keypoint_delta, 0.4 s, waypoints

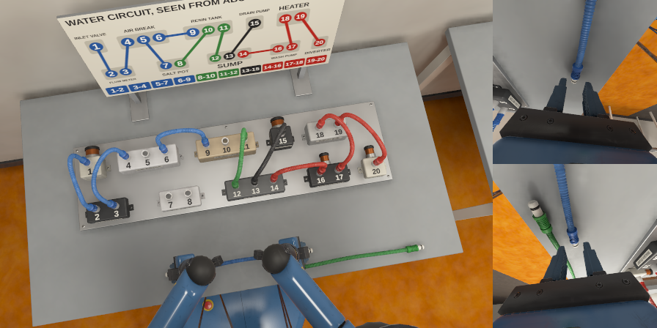R 172 1300 5, 41 91 8, -17 0 99, 33. L -204 1299 -56, -42 91 -7, 16 0 -99, 33. Base. Camera 1361, 0 98 21, 100 0 0

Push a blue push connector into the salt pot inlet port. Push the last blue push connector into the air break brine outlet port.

R500542500502499498502500498 L501543500499499498499499498 B500500500
